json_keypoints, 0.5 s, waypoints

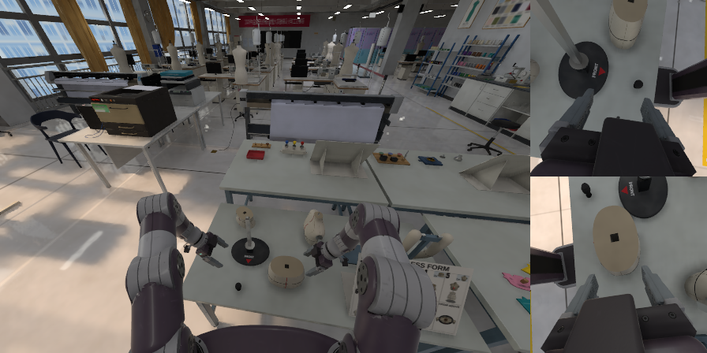R 425 -183 157, 3 50 -87, 100 -7 0, 80. L 450 214 168, -4 -59 -81, -100 7 0, 86. Base. Camera 30 3 966, 79 2 -62, 3 -100 0
{"right": {"points": [421.4, -243.2, 261.3, 375.6, -179.9, 157.5, 475.0, -186.4, 157.4]}, "left": {"points": [454.7, 285.1, 265.4, 396.7, 218.0, 168.7, 502.6, 210.9, 168.3]}, "base": [0.0, 0.0, 0.000]}

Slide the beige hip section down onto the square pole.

{"right": {"points": [424.4, -251.4, 228.9, 379.1, -187.8, 125.1, 478.4, -195.1, 125.0]}, "left": {"points": [450.1, 211.5, 242.2, 394.6, 153.4, 139.2, 497.5, 146.4, 139.3]}, "base": [0.0, -0.1, 0.000]}
